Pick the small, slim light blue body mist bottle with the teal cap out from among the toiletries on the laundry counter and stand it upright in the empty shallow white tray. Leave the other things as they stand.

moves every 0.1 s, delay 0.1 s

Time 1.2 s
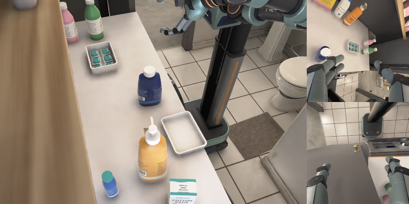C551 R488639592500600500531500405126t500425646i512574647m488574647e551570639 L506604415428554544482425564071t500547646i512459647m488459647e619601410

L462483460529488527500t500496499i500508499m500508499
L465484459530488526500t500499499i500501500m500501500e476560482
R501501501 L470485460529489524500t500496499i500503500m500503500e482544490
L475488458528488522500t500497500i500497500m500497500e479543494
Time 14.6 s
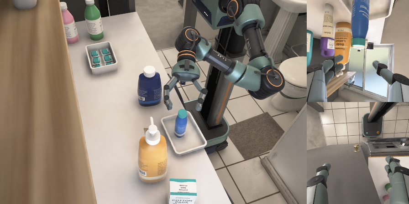C551 R488639592500600500531500405126t500425646i512574647m488574647e552570639 L523648368490526404599500490070t500544646i512457647m488457647e600663403

L501478498483499501500
L501482498486500501500
L500488499490500501500
L501493500494500501500
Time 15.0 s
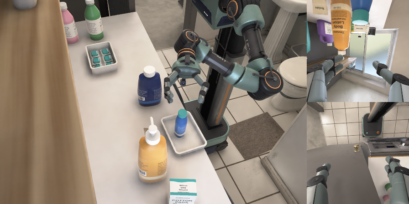C551 R488639592500600500531500405126t500425646i512574647m488574647e552570639 L523639367490504401599500490070t500544646i512457647m488457647e600666404

hold
L501500500499500500500
hold
hold
hold
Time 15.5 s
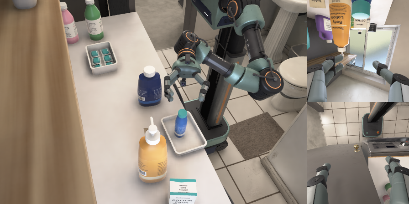C551 R488639592500600500531500405126t500425646i512574647m488574647e552570639 L523638367490500400600500490070t500544646i512457647m488457647e600666404

hold
L500501501
hold
hold
hold
